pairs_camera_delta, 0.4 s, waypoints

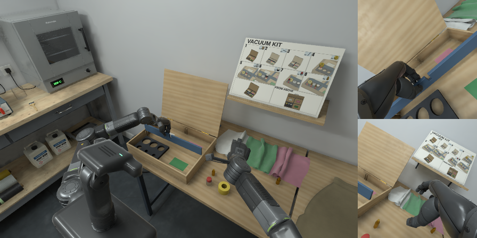R 236 156 872, 8 38 92, 39 -86 33, 79, tips 14 0 124, 24 93 125, 6 93 125, -10 40 66, -21 39 60. L -78 89 1200, 11 79 61, -69 50 -52, 2, tips 15 -36 124, 21 -55 125, 4 -53 125, -13 -51 122, -26 -49 108. Base. Camera 903, -6 -80 -60

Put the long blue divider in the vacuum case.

R: position x=+0 y=+0 z=+0 grip=+1 thumb thumb_x=+0 thumb_y=+0 thumb_z=+0 index index_x=+0 index_y=+1 index_z=+0 middle middle_x=+0 middle_y=+0 middle_z=+0 ring ring_x=+0 ring_y=+0 ring_z=+0 little little_x=+0 little_y=+0 little_z=-1 | L: position x=+1 y=+4 z=+1 rotation rx=+0.5 ry=+0.1 rz=+0.7 grip=-2 thumb thumb_x=-3 thumb_y=-38 thumb_z=-20 index index_x=-3 index_y=+26 index_z=-15 middle middle_x=+1 middle_y=+11 middle_z=-6 ring ring_x=+1 ring_y=+5 ring_z=-2 little little_x=+0 little_y=+0 little_z=+0 | base forward=+0 left=+0 turn_left=+0.0
